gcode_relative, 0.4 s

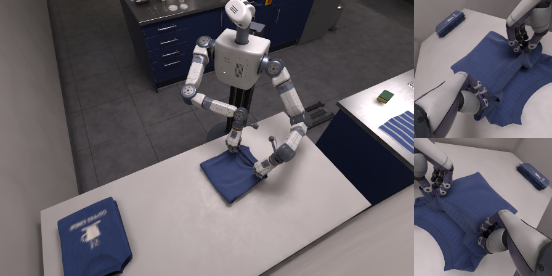R 464 200 68, -12 19 -97, 98 -12 -14, 1, tips 16 42 122, 21 58 125, 4 59 125, -13 54 122, -27 56 109. L 533 364 65, -20 -1 -98, -72 68 14, 0, tips 16 -41 123, 22 -56 126, 4 -56 125, -12 -50 122, -27 -52 110. Base. Camera 1190 385 1183, -52 -28 -81, -47 88 0

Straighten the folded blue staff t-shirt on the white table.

T1 G91 G1 X4.5 Y-2.2 Z5.4 A0.0 B0.0 C0.0 S0.0
T2 G91 G1 X4.6 Y-2.7 Z5.5
